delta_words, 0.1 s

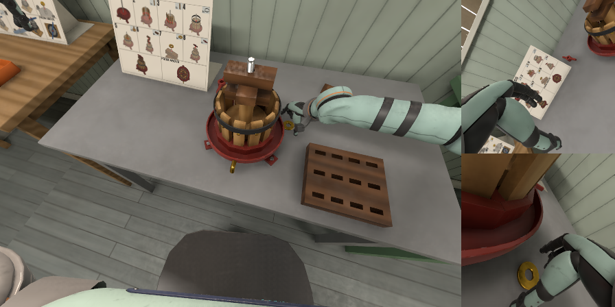R 201 480 377, -1 100 2, -33 -2 94, 60, tips 13 -10 103, 13 89 104, 5 37 62. L -359 133 283, -18 98 9, -44 0 -90, 60, tips 12 -3 105, 20 -76 106, 6 -75 106. Base. Camera 500, -1 88 47, 100 2 0

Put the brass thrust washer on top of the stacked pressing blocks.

R right 3 down 3 tipnear 1 tipright 1 close 17t500515494i500490497m500500500 L right 0 open 1t500501500i500500500m500500500 B500500500
